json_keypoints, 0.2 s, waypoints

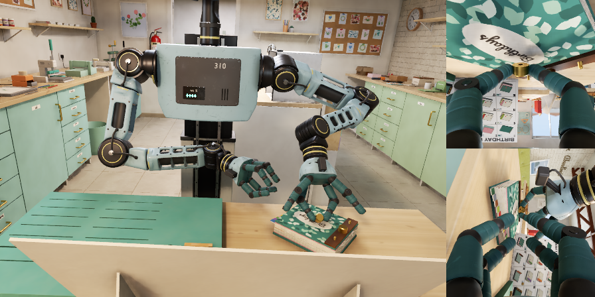R 303 188 69, 68 72 -12, 7 10 99, 13, tips 18 -14 131, 19 15 131, -19 15 131, -19 -14 131. L 444 287 71, 71 0 -70, 0 100 0, 17, tips 19 16 131, 19 -16 131, -19 -86 120, -19 86 120. Base. Camera 1062 40 441, -94 2 -33, 0 100 4
{"right": {"points": [221.7, 100.7, 83.8, 301.9, 186.0, 52.7, 304.2, 189.4, 85.7], "thumb": [18.2, -14.4, 131.0], "index": [18.6, 15.1, 131.0], "middle": [-18.6, 15.1, 131.1], "ring": [-18.6, -14.5, 130.9]}, "left": {"points": [358.9, 287.4, 155.5, 444.5, 305.4, 71.3, 444.5, 268.8, 71.5], "thumb": [19.0, 16.3, 130.6], "index": [18.6, -16.4, 131.5], "middle": [-18.6, -85.9, 120.3], "ring": [-18.6, 85.8, 120.3]}, "base": [0.0, 0.0, 0.000]}

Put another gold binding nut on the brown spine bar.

{"right": {"points": [221.6, 100.7, 84.1, 301.9, 185.9, 53.0, 304.2, 189.2, 86.0], "thumb": [18.2, -14.5, 131.1], "index": [18.6, 14.7, 131.2], "middle": [-18.6, 14.9, 131.5], "ring": [-18.6, -14.7, 131.0]}, "left": {"points": [349.9, 291.9, 148.2, 443.4, 303.8, 72.1, 441.7, 269.6, 72.3], "thumb": [19.0, 15.8, 130.6], "index": [18.6, -14.6, 131.3], "middle": [-18.6, -85.5, 119.8], "ring": [-18.6, 86.1, 119.9]}, "base": [0.1, 0.1, 0.000]}
